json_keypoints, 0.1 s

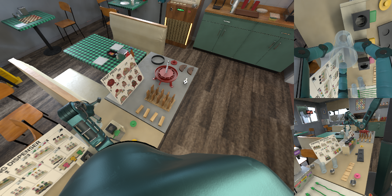R 487 147 294, 0 1 -100, -99 15 0, 50, tips 0 -33 152, 30 17 152, -29 17 152. Base. Head -25 55. Camera 95 -31 924, 52 -24 -82, -42 -91 0
{"arm": {"points": [486.9, 146.3, 414.4, 521.8, 141.8, 294.5, 452.4, 152.5, 294.4], "thumb": [0.0, -32.5, 152.2], "index": [29.5, 17.1, 152.1], "middle": [-29.0, 16.8, 151.6]}, "base": [0.0, 0.0, 0.000], "head": [-0.438, 0.959]}

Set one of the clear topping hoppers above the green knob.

{"arm": {"points": [473.3, 117.3, 413.2, 499.6, 112.1, 293.0, 445.4, 124.6, 293.5], "thumb": [0.0, -22.0, 148.9], "index": [14.8, 8.8, 146.9], "middle": [-17.4, 9.5, 147.6]}}
